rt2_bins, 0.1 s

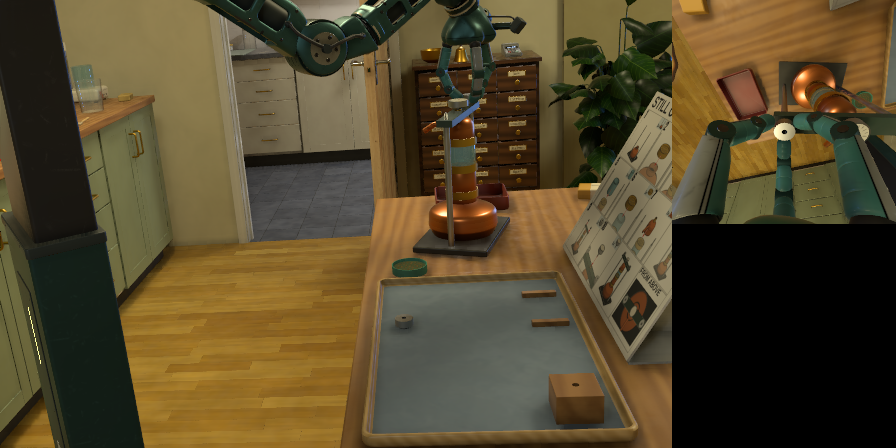R 650 -54 258, 0 0 -100, -99 -13 0, 27, tips 0 -21 152, 19 11 152, -19 11 152. Base. Camera -284 -1184 484, 46 83 -30, 86 -50 -9

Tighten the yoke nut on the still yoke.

0 128 128 128 128 128 128 197 128 127 128 128 128 128 127 129 128 128 128 128
